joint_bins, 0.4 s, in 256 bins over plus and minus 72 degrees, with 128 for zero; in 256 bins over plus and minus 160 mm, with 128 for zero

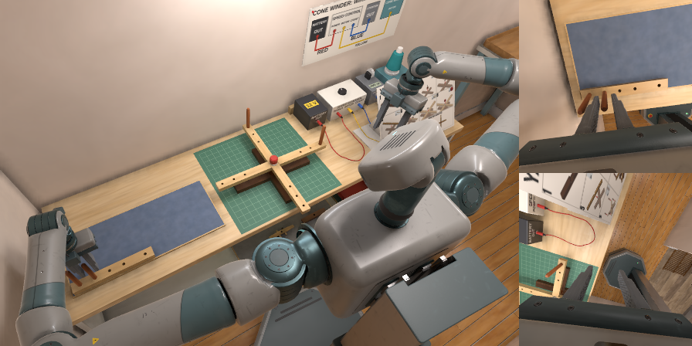R joints 135 73 -122 131 -68 85 -51, 407 -349 250, -3 14 -99, -97 -25 0, 60. L joints 86 94 -93 99 89 -82 10, 408 675 91, -1 0 -100, 9 -100 0, 29. Torso joints 733. Base. Camera -155 410 1101, 54 -27 -80, -42 -90 3

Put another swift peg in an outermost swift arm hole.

128 128 128 128 128 128 128 120 126 128 127 127 128 131 128 57 128 128 128 128
